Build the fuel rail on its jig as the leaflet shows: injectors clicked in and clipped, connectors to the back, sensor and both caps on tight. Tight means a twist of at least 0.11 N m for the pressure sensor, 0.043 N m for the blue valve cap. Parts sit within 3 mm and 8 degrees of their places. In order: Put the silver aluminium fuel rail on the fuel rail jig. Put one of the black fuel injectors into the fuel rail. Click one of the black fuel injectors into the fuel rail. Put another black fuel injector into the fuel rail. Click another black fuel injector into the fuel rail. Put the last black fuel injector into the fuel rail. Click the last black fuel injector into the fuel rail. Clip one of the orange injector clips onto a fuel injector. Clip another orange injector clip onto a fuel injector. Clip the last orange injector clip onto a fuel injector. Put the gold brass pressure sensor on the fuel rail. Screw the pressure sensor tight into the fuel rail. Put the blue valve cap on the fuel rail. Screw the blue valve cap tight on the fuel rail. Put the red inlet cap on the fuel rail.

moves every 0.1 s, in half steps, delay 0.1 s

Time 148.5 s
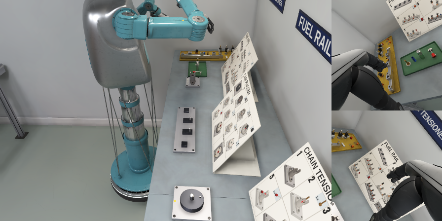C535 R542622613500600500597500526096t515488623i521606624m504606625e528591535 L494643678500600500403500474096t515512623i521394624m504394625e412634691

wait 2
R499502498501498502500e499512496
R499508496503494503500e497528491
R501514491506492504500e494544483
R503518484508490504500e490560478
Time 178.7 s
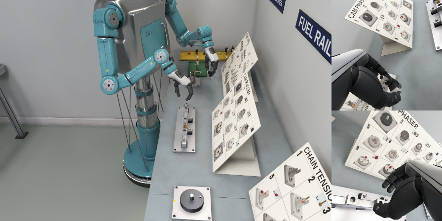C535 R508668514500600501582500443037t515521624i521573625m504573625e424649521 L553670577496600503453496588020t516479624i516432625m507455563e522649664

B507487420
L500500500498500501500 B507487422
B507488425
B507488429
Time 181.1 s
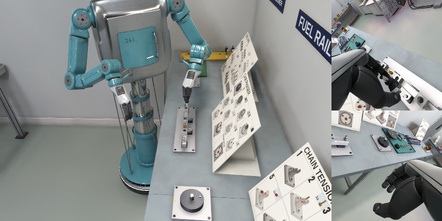C535 R446668484501600500539500408037t515521624i521573625m504573625e376649536 L517670517499600505543496590020t516479624i516432625m507455563e545644601

L498498511501538502500
L500500513503538501500
L500500513502538499500
L500502511502538499500
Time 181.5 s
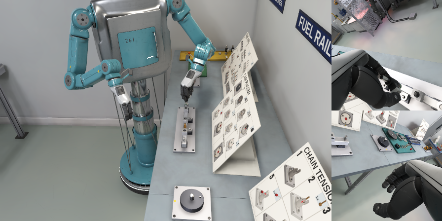C535 R446668484500600500539500408037t515521624i521573625m504573625e376649536 L517670519501600506566495575020t516479624i516432625m507455563e550641599

L497504510502538499500
L499508509502538499500
L500510506500538500500
L500510506501538502500
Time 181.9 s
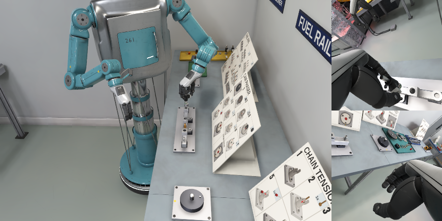C535 R445668484500600500539500408037t515521624i521573625m504573625e376649536 L517671521503600506584494554020t516479624i516432625m507455563e552638596

L500510506502538499500
L498512507502538499500
L498512505502538499500
L498510505502538499500
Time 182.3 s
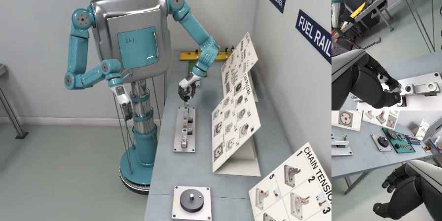C535 R446668484500600500539500408037t515521624i521573625m504573625e376649536 L516674522504600506596494529020t516479624i516432625m507455563e553637591

L499510504502538499500
L500510506500538500500
L500512506500536500500
L500512506501532497500
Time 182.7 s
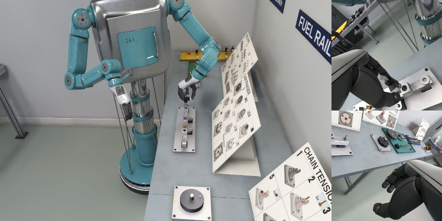C535 R446668484500600500539500408037t515521624i521573625m504573625e376649536 L517676524506600505600494502020t516479624i516432625m507455563e552635586

L498512505501528497500
L499510503500520500500t501481496
L500508500500512500500
L501504502
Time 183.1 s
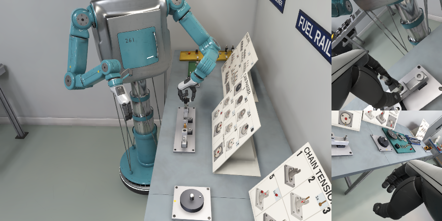C535 R445668484500600500539500408037t515521624i521573625m504573625e376649536 L516678524507600504599493487020t516479624i516432625m507455563e552635584

hold
hold
hold
L501504497498496501500
L501506497498492501500
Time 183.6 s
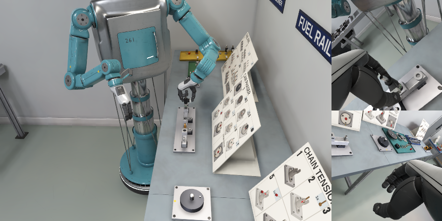C535 R446668484500600500539500408037t515521624i521573625m504573625e376649536 L516678524508600504599493486020t516479624i516432625m507455563e551635583

L502508499498492501500
L502510499498494501500
L500512500
L500512500
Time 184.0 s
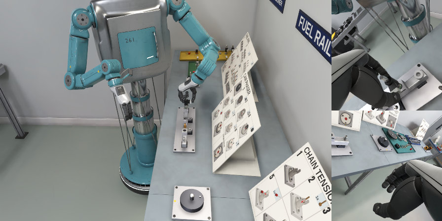C535 R446668484500600500539500408037t515521624i521573625m504573625e376649536 L517680524507600503599493491020t516479624i516432625m507455563e552635585

L499508498
hold
hold
hold
L500510500
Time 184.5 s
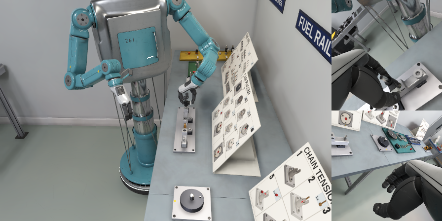C535 R446668484500600500539500408037t515521624i521573625m504573625e376649536 L517682524507600503599493491020t516479624i516432625m507455563e551636585

L500518500
L500518500
L500510500
hold
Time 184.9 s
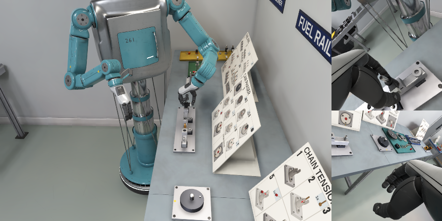C535 R446668484500600500539500408037t515521624i521573625m504573625e376649536 L517684524507600503599493491020t516479624i516432625m507455563e550636585

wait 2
Lt501491498i501509498
L500500500500498500500t501500500i500501500
Lt500501500i500499500
L502500499500500500500t500501500i500498500
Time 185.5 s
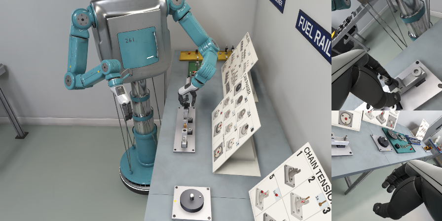C535 R445668484500600500539500408037t515521624i521573625m504573625e376649536 L517685524507600503599493492022t516480624i516431625m507455563e550637585

Lt499502500i500498500
Lt500502500i500498500
Lt500506500i500492500m500501504
Lt500503500m500500506
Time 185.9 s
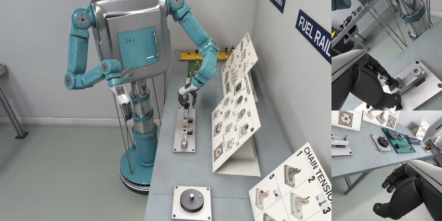C535 R446668484500600500539500408037t515521624i521573625m504573625e376649536 L517685524507600503599493492025t516482624i516429625m507455563e550637585

Lm500500506
Lm500500506
L500488500m500501505
L500466500
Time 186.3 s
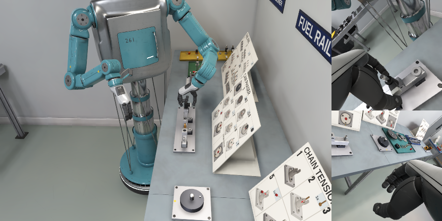C535 R446668484500600500539500408037t515521624i521573625m504573625e376649536 L517685524507600503599493492031t516485624i516422625m507456571e551636585

L496448501i499500500m500500502
L492444501499500503500
L474456505498500507500e496504501
L448476510496500512500
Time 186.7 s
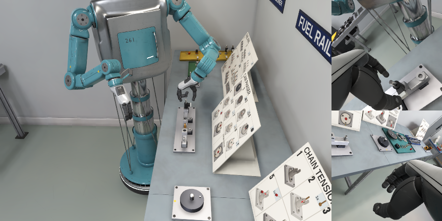C535 R446668484500600500539500408037t515521624i521573625m504573625e376649536 L516675524506600502599494492031t515485624i515422625m507456574e552635585

L446496511496500512500m500500501
L470510506
L492518503499500503500
L500520500
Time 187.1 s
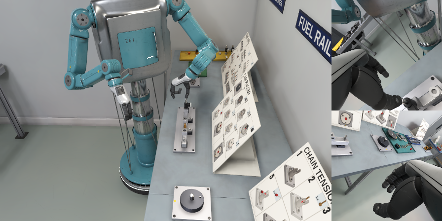C535 R445668484500600500539500408037t515521624i521573625m504573625e376649536 L507674525500600500600500492031t515485624i515422625m507456574e549638587

L500520500
L501524502
L503526501t499499500
hold
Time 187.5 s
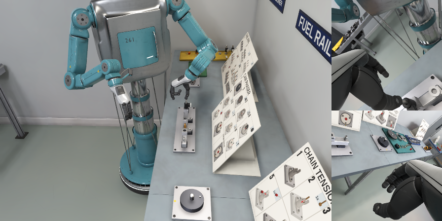C535 R445667484501600500539500408037t515521624i521573625m504573625e376649536 L507675525501600499600499492032t516486624i515422625m507456575e549638587

L503524501
hold
Lt498499501
L503520501t498502501i500497500
L509502501502496506500t498509501i501491500
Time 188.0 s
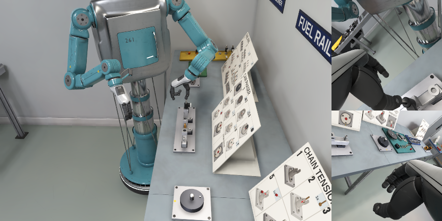C535 R445668484501600500539500408037t515521624i521573625m504573625e376649536 L507675525502600499600498492031t516485624i515421625m507456575e549638586

L518484502502490506500t498511501
L533478503500480506500t499511501i500494500
L544482505501470502500t501503500
L551492505501464502500
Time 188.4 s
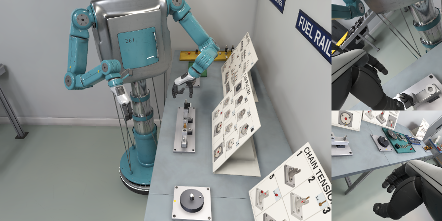C535 R446668484500600500539500408037t515521624i521573625m504573625e376650536 L512673526500600500600500502046t514496625i515413626m507456575e551637589

L556496503501460502500
L558500503500460500500
L557500505500460500500
L557500505500460500500
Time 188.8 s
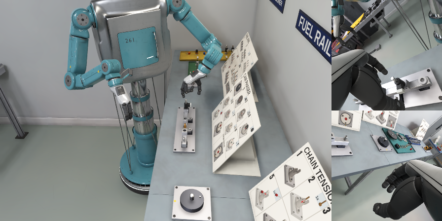C535 R446667484501600500539500408037t515521624i521573625m504573625e376649536 L523672527500600500595500530045t515495625i515413626m507456575e556636598

L557500505500460500500
L557502505500460500500
L557502505500460500500
L557500505499460498500e503496537
